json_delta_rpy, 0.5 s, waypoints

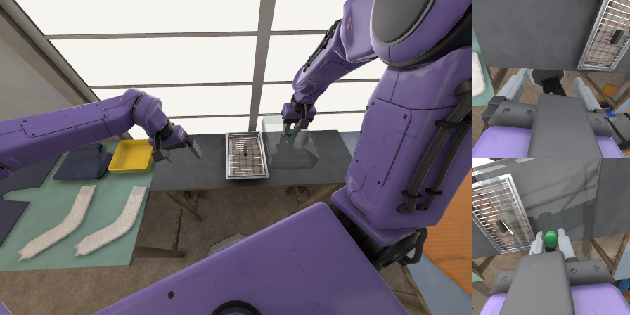R 402 -378 158, 0 -1 -100, -38 -93 1, 29. L 460 16 157, -8 -19 -98, -37 -90 21, 94. Camera 114 -28 612, 49 -22 -84, -40 -92 0

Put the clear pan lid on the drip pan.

{"right": {"position": {"x": 57.9, "y": 144.9, "z": -4.3}, "rotation": {"roll": 0.3, "pitch": -0.1, "yaw": 0.1}, "grip": 0.20}, "left": {"position": {"x": 0.0, "y": 0.2, "z": -0.1}}}
